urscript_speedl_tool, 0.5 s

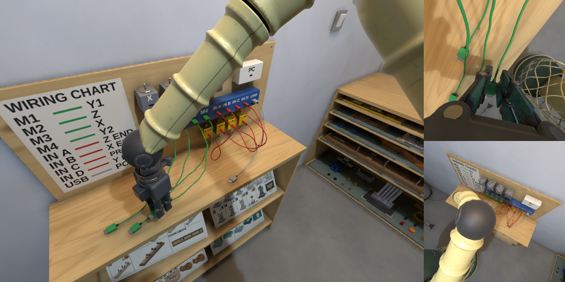R -149 512 309, 0 100 0, 78 0 -63, 19. Camera 1387, 0 64 77, 100 -1 0

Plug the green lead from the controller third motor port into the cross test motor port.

speedl(in_tool([0.039, -0.013, -0.121, 0.00, 0.00, 0.61]), a=5)
rq_move(255)
